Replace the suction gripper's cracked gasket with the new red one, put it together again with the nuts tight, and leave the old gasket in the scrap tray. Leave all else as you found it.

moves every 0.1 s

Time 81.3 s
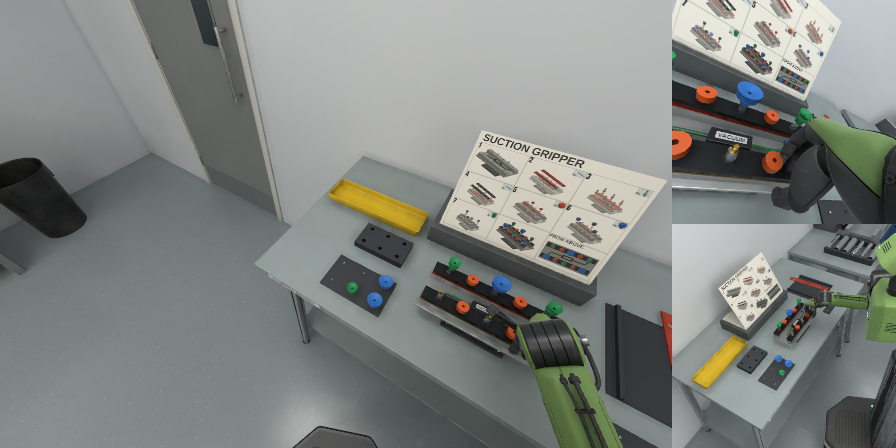C548 R601659302500600500583500555032t513526624i522577626m506569625r490540566e586626216

R478500523500484500500
R487500529500490501500t502499500i501487498
R496500529i500487498m501493499
R510500518500504500500i500497499m501492498
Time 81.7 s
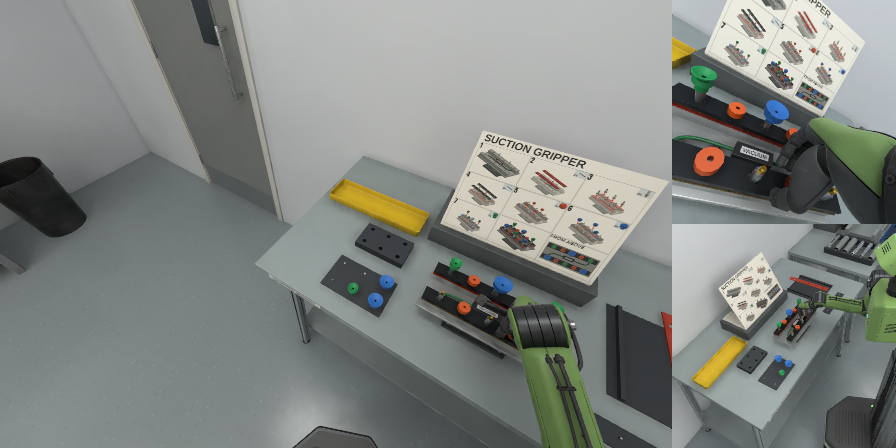C548 R600658313500600500577500564028t515525624i523567625m506570626r490540566e582629223

R522501504500511500500i500501500m501498499
R526501488500515500500m501500500
R521500478500516500500
R509500472500511500500t494504500
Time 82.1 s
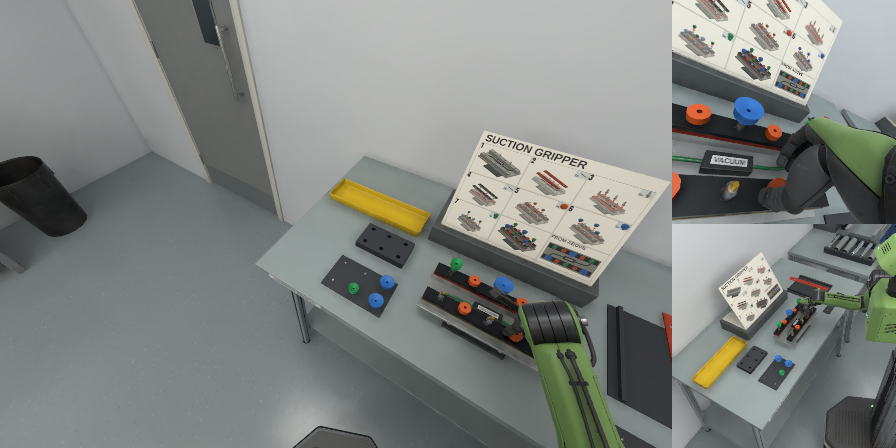C548 R608658308499600501588500547038t527516625i523568625m507569625r490540566e587627223

R498501471t490507500
R488501480500495500500t489511499
R479501494499487500500t496504499
R475500512499483500500t499500500
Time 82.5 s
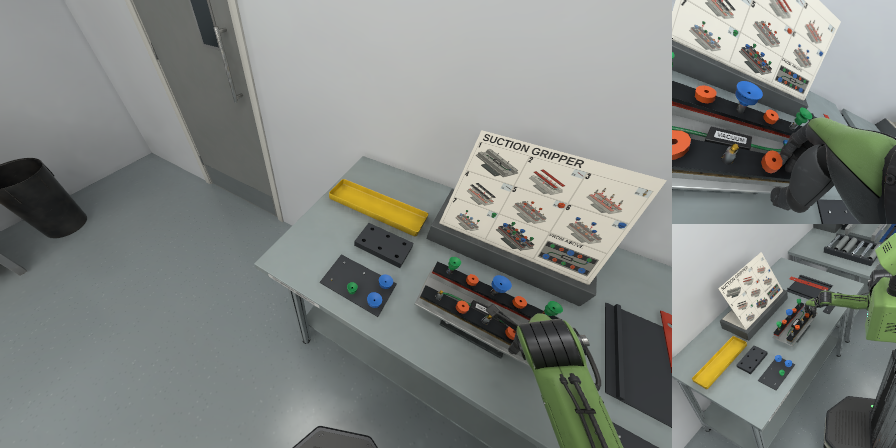C548 R601659302500600499584500555031t513526624i522575626m507569625r490540566e586626217

R477500524500484500500
R486500530500489500500i502488499
R495500529500496501500i501487499m501493499
R509500519500504501500i500497500m501492498
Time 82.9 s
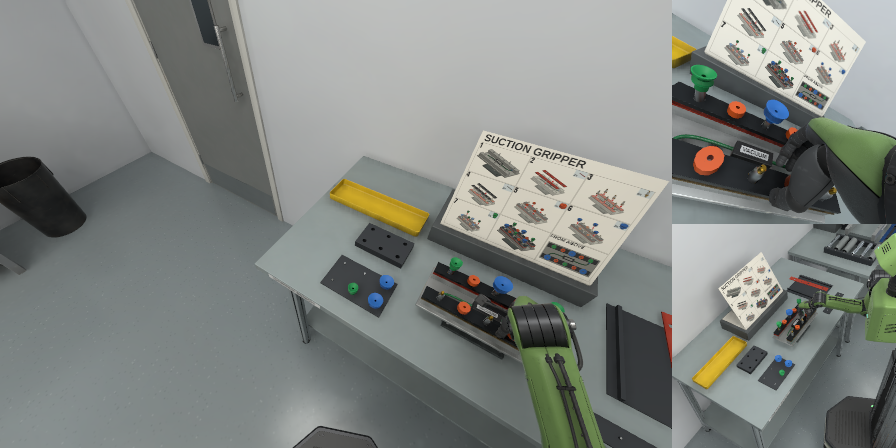C548 R599658312500600499577500564029t515524625i524567625m506570625r490540566e582629223

R522500505501511500500i500501500m500498499
R527501488501515500500
R521500478500516500500
R508501472499511500500t494504499m500501501
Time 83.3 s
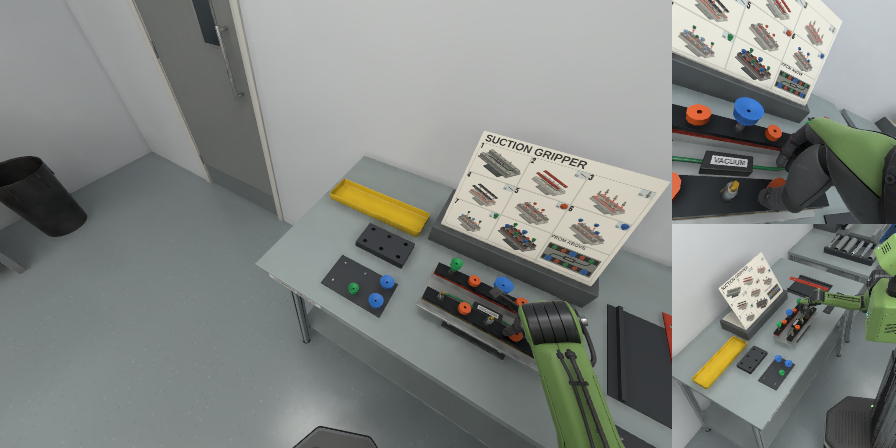C548 R607658308499600501588500547038t526516625i524569625m506569625r490540566e587627224

R498501471t490507499
R488501480500495500500t489511498
R479500494500487500500t497504499
R475500511500483500500t499500500
